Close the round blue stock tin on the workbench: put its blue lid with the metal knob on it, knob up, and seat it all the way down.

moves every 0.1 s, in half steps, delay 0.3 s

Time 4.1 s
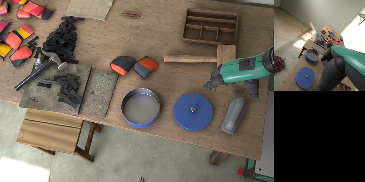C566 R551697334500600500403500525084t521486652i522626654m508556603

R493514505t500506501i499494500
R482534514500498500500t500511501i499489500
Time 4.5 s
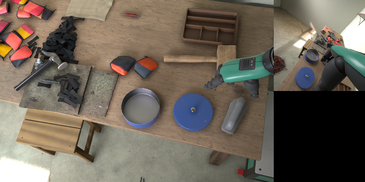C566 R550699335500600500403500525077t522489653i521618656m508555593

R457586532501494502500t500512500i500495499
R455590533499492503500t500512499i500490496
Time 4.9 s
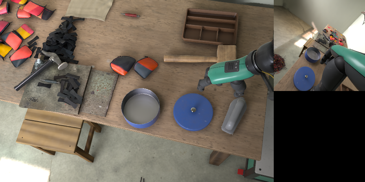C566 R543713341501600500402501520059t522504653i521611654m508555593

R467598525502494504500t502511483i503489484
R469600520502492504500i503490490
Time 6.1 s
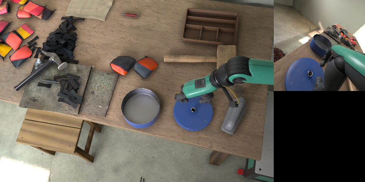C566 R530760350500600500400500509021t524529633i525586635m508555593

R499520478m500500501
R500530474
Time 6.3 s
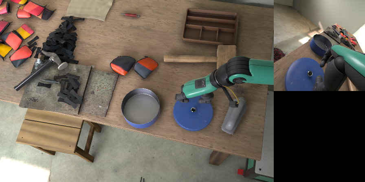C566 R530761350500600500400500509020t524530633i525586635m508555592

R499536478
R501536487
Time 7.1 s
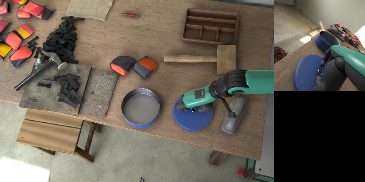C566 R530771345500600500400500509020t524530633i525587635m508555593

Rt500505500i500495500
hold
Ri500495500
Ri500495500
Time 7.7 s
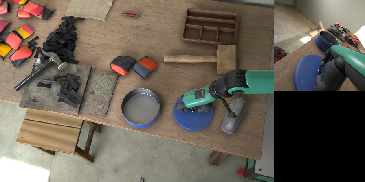C566 R530771345500600500400500509014t524534633i526582635m508554593

Rt500503500i501495500
Rt500503500i500495500
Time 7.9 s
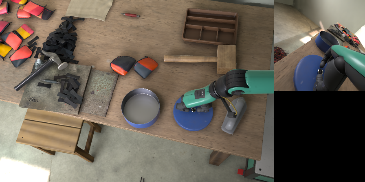C566 R530771345500600500400500509012t524535633i526580635m508554593

Rt500504500i500495500
Rt500503500i500501500
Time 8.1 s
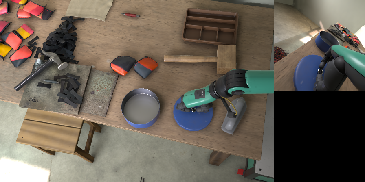C566 R530771345500600500400500509009t524536633i527576636m508554593

Rt500501499i500498499
Rt501502498i501496498m500500497
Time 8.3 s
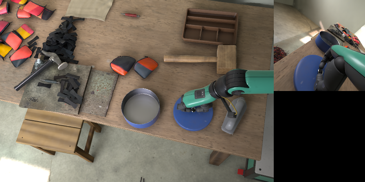C566 R530771345500600500400500509007t524537633i527574636m508554593

Rm500499496
R500498500t501503499i501495498
Rt500504499m500500496
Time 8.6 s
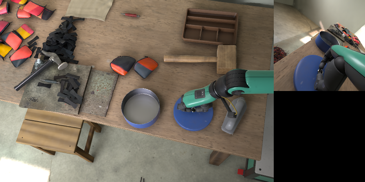C566 R530771345500600500400500509006t524538633i527574636m508555592

R499496498
R499492498m500501497
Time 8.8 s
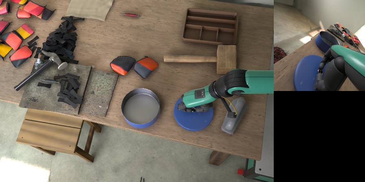C566 R530771345500600500400500509005t524538633i527573635m508554589

R500488500t500504499
R500474500i500496499m500500498
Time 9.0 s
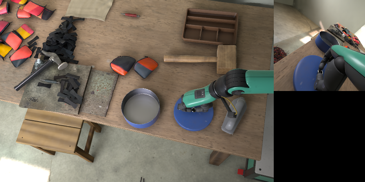C566 R530771345500600500400500509004t524539633i527572635m508554587

R498454501t501505498m500500498
R491432500t501506498i501494498m500500497
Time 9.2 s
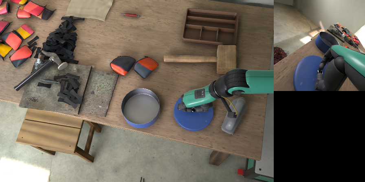C566 R530770345500600500400500509004t524539633i527572635m508555586

R480418500
R456422504t501507498i502493497m500500497
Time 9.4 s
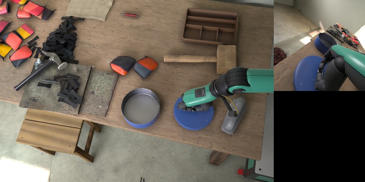C566 R530765345500600500400500509004t524539633i527572636m508555585

R424440507t501508497i502492496m500501497
R403462508i501492496
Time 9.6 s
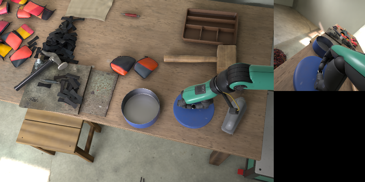C566 R527754345499600500400499509004t524539633i527572636m508555583

R393482505
R391494504
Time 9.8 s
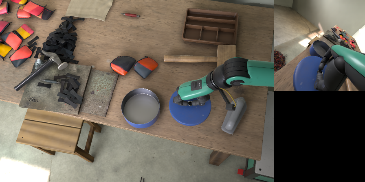C566 R521749346500600500400500509003t524540634i528572636m508555581

R390494503m500500499
R395496505
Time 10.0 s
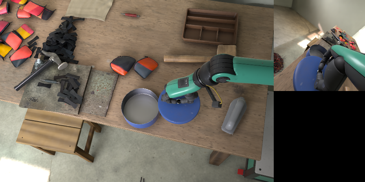C566 R509747346500600500400500509004t524540634i527571636m508556580

R401498508
R416504508
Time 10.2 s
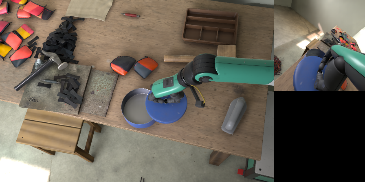C566 R494747347501600500400501509004t524540634i527571636m508556580

R439508505
R464506503
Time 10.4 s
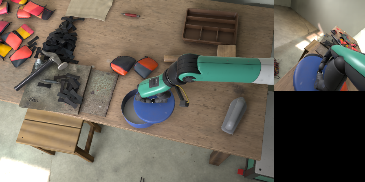C566 R486747347501600500400501509004t524540634i527571636m508556579

R485502500
hold
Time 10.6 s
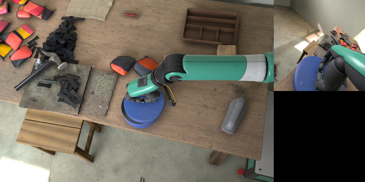C566 R478748348501600500400501509004t524540634i527571636m508556579

hold
R500502500
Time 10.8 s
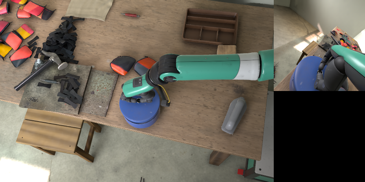C566 R477748348501600500400501509004t524540634i527571636m508556579

R500518500
R500532500
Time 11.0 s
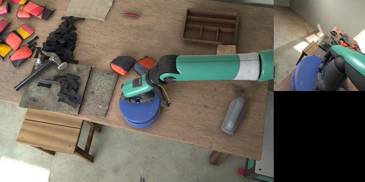C566 R477749348500600500400500509004t524540634i527571636m508556579

R500534500
R501530502
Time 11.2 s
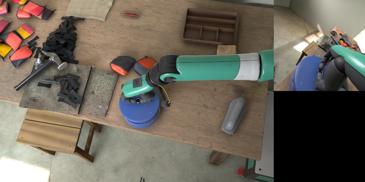C566 R477750348500600500400500509004t524540634i527571636m508556579

R501528502
R500524500
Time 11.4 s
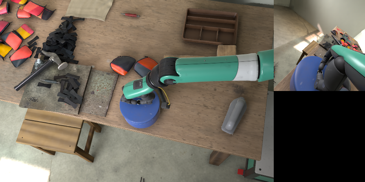C566 R477754348500600500400500509004t524540634i527571636m508556579

R500524500
R500524500
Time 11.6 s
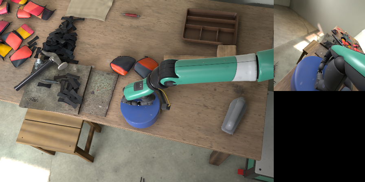C566 R477758348500600500400500509004t524540634i527571636m508556579

R502522499
hold
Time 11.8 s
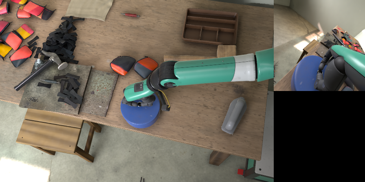C566 R476759348500600500400500509004t524539633i527570635m508556579

R504516498
R504510498
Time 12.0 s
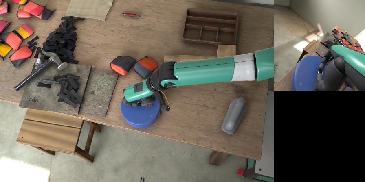C566 R476760348499600500400499509005t524538632i527569634m508556579

hold
hold
Rt501507498i501495498
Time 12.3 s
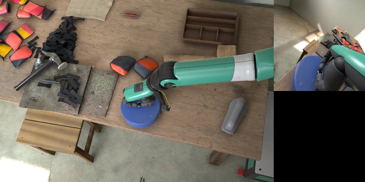C566 R476760348499600500400499509005t524538632i527569634m508556579

Rt500503499i500498499
Rt500499500i500501500
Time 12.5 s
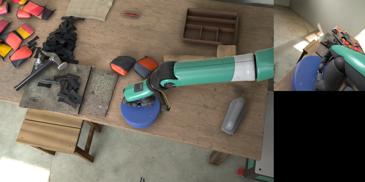C566 R476760348499600500400499509005t524538632i527570634m508556579

Rt500498500
Rt500497500i500502500
Rt500497501i499503501
Rt500494501i499508501m500499502
Rt500489501i497518500m500499507
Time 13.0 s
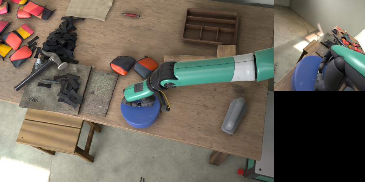C566 R476760348500600500400500509007t524536632i527571634m508556579

Rt500487502i497522499m500500507
Rt500493500i498513500m500500508
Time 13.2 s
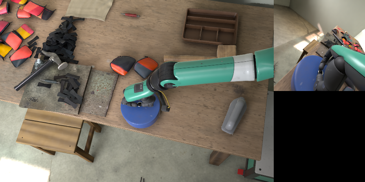C566 R476760348500600500400500509009t524534632i527573634m508556579

Rt501500500i499503501m500500507
Rt500504500
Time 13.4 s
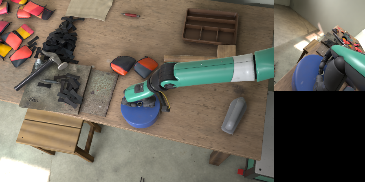C566 R477761348500600500400500509021t524528633i526583635m508555583

Rt500503500i500498500m500500503
Ri500499500m500500502
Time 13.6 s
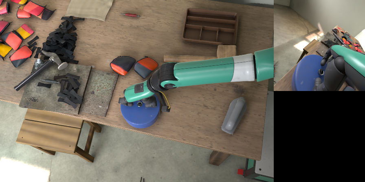C566 R477761348500600500400500509031t524523634i524593635m508555588

R502496499
R502480499
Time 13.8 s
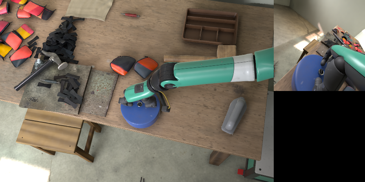C566 R477761348500600500400500509027t524525634i525591635m508555591

R500462500
R503442501
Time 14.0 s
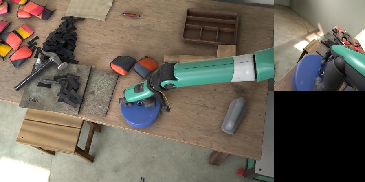C566 R477761348500600500400500509026t524526633i525590635m508555593

R506426499
R522428499
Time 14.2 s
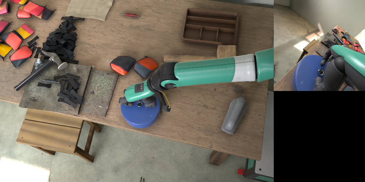C566 R477758348500600500400500509026t524526633i525590635m508554593

R534438498
R536454497
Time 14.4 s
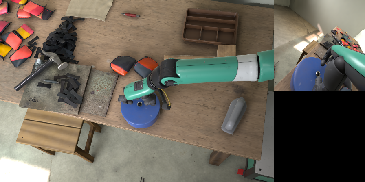C566 R477751348499600500400499509026t524526633i525590635m508555593

R529470496
R516486497
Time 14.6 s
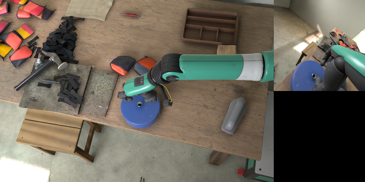C566 R480743348499600500400499509026t524526633i525590635m508555593

hold
hold
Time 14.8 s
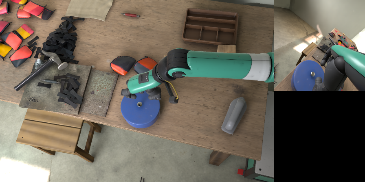C566 R484738348499600500400499509026t524526633i525590635m508555593

hold
R500500500
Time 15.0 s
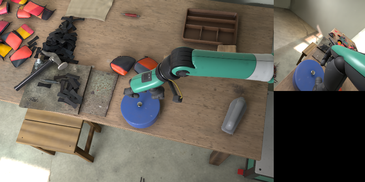C566 R485737347500600500400500509026t524526633i525590635m508555593

hold
hold
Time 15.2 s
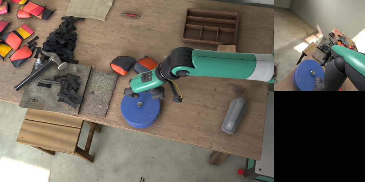C566 R485737347500600500400500509026t524526633i525590635m508555593

hold
hold
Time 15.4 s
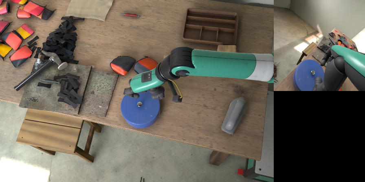C566 R485737347500600500400500509026t524526633i525590635m508555593

hold
hold
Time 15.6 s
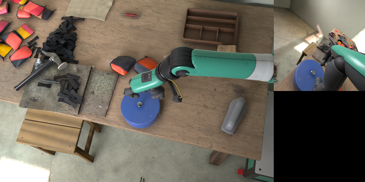C566 R485737347500600500400500509026t524526633i525590635m508555593

hold
hold
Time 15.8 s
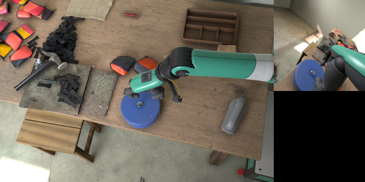C566 R485737347500600500400500509026t524526633i525590635m508555593

hold
hold
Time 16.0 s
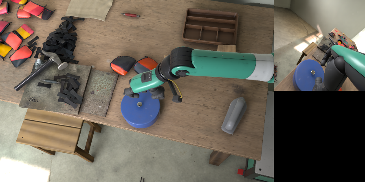C566 R485737347500600500400500509026t524526633i525590635m508555593

done
